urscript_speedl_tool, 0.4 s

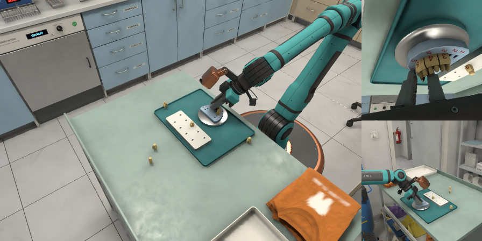R 130 680 735, -61 79 11, -19 -1 -98, 18. Camera 732, -1 72 69, 100 1 0

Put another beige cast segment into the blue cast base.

speedl(in_tool([-0.024, 0.001, -0.027, -0.01, 0.00, -0.01]), a=5)
rq_move(214)
